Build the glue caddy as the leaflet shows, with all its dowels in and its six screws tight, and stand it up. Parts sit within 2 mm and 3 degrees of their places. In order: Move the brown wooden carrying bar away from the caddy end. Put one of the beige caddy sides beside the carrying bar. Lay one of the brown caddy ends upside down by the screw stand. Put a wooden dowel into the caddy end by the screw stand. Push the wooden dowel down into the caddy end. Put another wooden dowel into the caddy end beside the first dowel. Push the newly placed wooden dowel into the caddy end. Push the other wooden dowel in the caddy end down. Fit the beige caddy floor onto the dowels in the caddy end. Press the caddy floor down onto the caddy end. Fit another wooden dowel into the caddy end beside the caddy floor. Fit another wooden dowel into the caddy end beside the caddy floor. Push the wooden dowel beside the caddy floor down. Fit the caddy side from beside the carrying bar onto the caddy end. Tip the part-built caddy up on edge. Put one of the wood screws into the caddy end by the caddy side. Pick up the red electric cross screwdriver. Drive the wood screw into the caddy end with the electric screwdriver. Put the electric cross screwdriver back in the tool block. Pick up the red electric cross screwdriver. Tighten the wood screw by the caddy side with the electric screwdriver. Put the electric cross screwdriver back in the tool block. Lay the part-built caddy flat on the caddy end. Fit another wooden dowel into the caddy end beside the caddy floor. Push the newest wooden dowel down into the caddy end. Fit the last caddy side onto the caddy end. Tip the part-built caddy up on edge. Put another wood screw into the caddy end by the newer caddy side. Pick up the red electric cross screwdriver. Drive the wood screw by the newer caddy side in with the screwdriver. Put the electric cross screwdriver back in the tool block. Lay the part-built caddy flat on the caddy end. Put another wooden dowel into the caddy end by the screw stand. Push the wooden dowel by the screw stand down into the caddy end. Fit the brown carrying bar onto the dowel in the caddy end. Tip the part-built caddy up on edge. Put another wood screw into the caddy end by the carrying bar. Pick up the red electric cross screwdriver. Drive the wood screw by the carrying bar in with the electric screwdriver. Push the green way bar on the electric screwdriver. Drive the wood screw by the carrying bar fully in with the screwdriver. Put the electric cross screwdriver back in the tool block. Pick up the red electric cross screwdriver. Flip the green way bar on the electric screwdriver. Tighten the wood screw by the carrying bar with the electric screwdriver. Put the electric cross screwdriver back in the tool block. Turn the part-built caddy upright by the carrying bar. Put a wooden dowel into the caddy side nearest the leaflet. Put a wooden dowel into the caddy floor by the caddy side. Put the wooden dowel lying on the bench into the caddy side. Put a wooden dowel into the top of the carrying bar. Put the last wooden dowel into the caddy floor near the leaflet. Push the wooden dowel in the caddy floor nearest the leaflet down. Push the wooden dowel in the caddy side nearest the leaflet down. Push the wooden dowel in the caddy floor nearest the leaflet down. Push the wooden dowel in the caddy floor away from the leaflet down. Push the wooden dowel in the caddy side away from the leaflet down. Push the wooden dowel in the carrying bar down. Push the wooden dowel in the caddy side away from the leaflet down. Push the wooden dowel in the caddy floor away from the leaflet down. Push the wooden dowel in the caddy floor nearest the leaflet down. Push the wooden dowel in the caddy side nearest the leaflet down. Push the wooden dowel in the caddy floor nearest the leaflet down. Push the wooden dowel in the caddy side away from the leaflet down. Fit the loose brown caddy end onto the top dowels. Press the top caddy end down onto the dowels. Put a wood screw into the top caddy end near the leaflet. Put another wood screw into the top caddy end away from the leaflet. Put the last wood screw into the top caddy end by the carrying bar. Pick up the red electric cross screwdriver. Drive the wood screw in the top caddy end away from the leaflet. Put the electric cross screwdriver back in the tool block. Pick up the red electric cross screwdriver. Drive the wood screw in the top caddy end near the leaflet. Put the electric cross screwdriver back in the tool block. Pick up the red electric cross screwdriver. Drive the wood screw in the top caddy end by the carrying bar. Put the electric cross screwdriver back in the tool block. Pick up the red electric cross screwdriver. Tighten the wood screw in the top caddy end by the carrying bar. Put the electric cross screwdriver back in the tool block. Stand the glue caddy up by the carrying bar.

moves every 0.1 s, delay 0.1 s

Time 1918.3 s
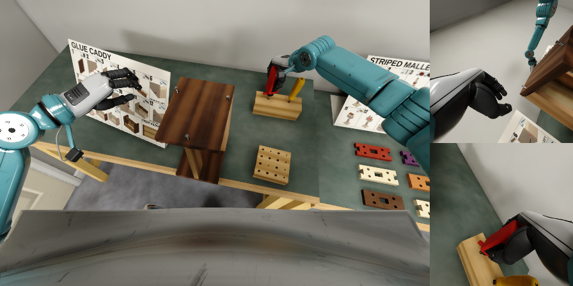C562 R554628381500600500475500597037t515520624i521572625m504572625e590565293 L447585330543565563438572468021t515471624i521436626m504435625e393593229 E500562

hold
hold
hold
hold
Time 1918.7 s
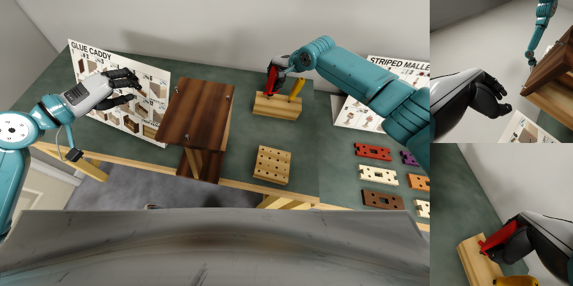C562 R554628381500600500475500597037t515520624i521572625m504572625e590565293 L447585330543565563438572468021t515471624i521436626m504435625e393593229 E500562

R500504499t503515497i500492498m500495498
R500502499t503526493i500485496m500491497
Rt504536488i500478494m501488496
hold
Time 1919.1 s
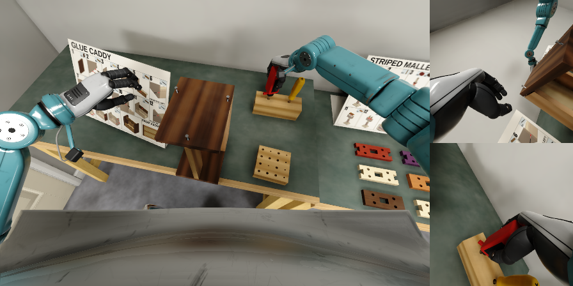C562 R554628381500600500475500597036t516521624i521572625m504572625e590565293 L447585330543565563438572468021t515471624i521436626m504435625e393593229 E500562

Rt504536487i499477493m500487496
Rm500487496
hold
hold
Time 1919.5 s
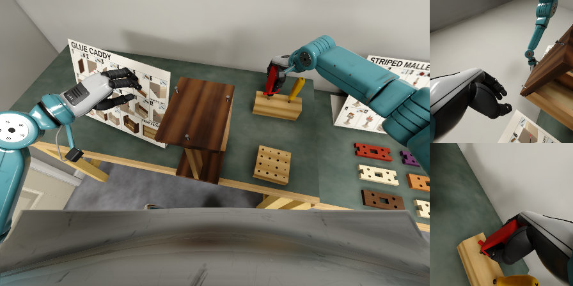C562 R554628381500600500475500597035t516521624i521572625m504572625e590565293 L447585330543565563438572468021t515471624i521436626m504435625e393593229 E500562

R500498499
R500492499
R499484501
R498478501e506488503
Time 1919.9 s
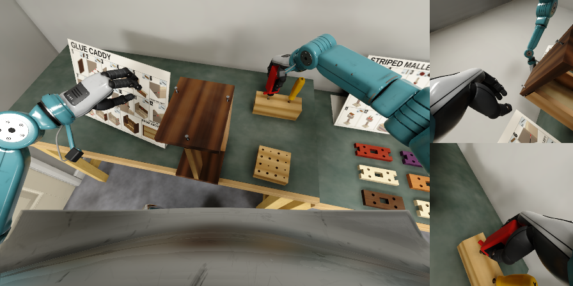C564 R559625382500600500474500597035t516521624i521572625m504572625e595564294 L452584331542565563438572467021t515471624i521436626m504435625e398592229 E500562

R499476501
R500477501
R500478499
R500478498
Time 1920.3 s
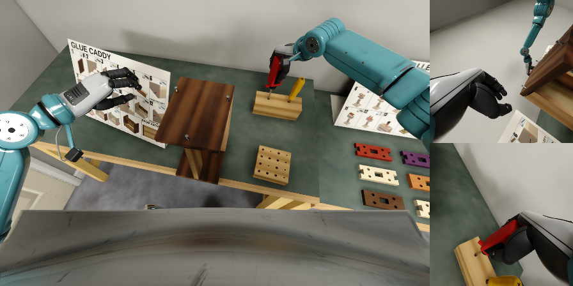C564 R558614382500600500474500597035t516521624i521572625m504572625e598558295 L452584331542565563438572468021t515471624i521436626m504435625e398592229 E500562

R500477498
R500477499
R500480500
R500485500
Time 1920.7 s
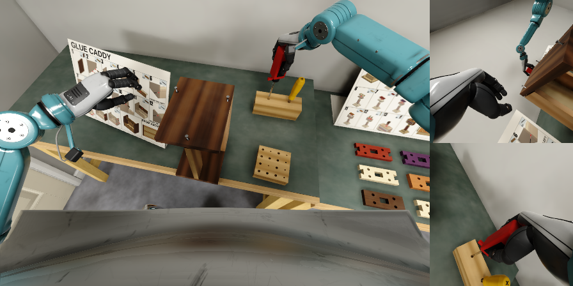C564 R558605382500600500474500597035t516521624i521572625m504572625e601555295 L452584331542565563438572468021t515471624i521436626m504435625e398592229 E500562

R500489501
R500492501
hold
hold
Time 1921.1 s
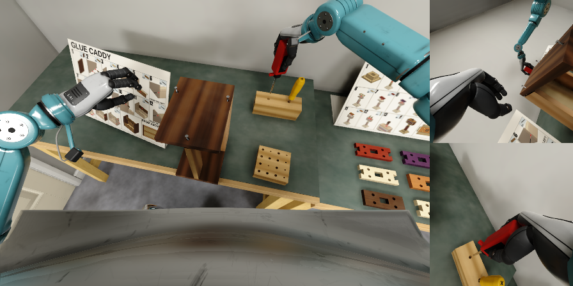C564 R558602382500600500474500597035t516521624i521572625m504572625e601554296 L452584331542565563438572468021t515471624i521436626m504435625e398592229 E500562

hold
R499492498500499500500 L502500503
R499483496500497500500 L504499506
R499474494500495500500t502536487 L507497508
R499469493500494500500 L509497510
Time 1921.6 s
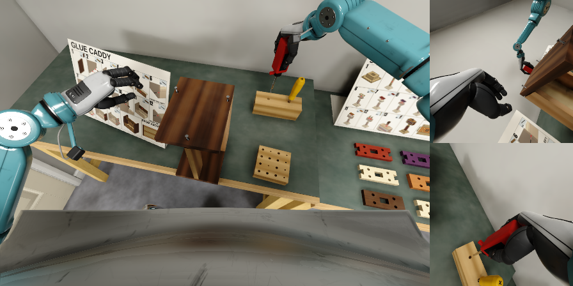C564 R558599381500600500472500596035t516521624i521572625m504572625e602553296 L453584332542565563438572467021t515471624i521436626m504435625e398592231 E500562

R498466492500494500500 L509496511
R499466492500494500500e508484499 L509495510
R498466492500493500500e507483499 L510495509
R498466492500493500500 L511496509
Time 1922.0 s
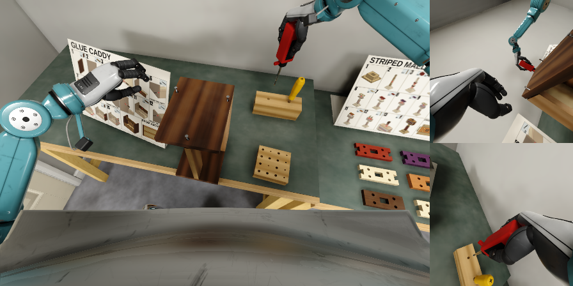C564 R558584378500600500463500593035t515521624i521572625m504572625e606545295 L457582337542565563438572467021t515471624i521436626m504435625e400594239 E500562

R497466491500494500500 L512498508
R497467490499494500500 L513499507
R495469490499493500500 L514499506
R492471489500493500500 L514500506
